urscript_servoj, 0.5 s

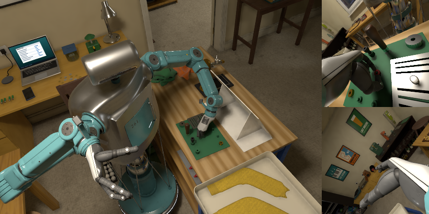R joints 31 103 25 137 -114 77 -12, 408 -357 641, 93 37 0, 35 -89 -29, 96, tips 15 -12 123, 21 106 124, 4 106 125. L joints 49 63 -79 102 99 -49 -71, 340 254 13, -2 5 -100, 7 100 5, 9, tips 18 -29 108, 18 -62 108, 6 -45 65. Torso joints 370. Base. Camera 695 -556 1223, -42 54 -73, 85 51 -11
servoj([0.5420, 1.7983, 0.4317, 2.3921, -1.9920, 1.3395, -0.2088]) # right
rq_move(0) # right
set_thumb([0.015, -0.012, 0.123]) # right
set_index([0.021, 0.106, 0.124]) # right
set_middle([0.004, 0.106, 0.125]) # right
servoj([0.8602, 1.1057, -1.3782, 1.7859, 1.7244, -0.8634, -1.2342]) # left
rq_move(231) # left
set_thumb([0.018, -0.029, 0.108]) # left
set_index([0.018, -0.062, 0.108]) # left
set_middle([0.006, -0.045, 0.065]) # left
set_torso([0.370])
set_base([0.000, 0.000, 0.0000])

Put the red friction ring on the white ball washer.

servoj([0.5423, 1.8004, 0.4331, 2.3902, -1.9897, 1.3387, -0.2095]) # right
servoj([0.8346, 1.1105, -1.3731, 1.7521, 1.8071, -0.8345, -1.3478]) # left
rq_move(220) # left
set_thumb([0.017, -0.027, 0.106]) # left
set_index([0.017, -0.067, 0.107]) # left
set_middle([0.006, -0.044, 0.074]) # left
set_base([0.000, 0.000, 0.0002])
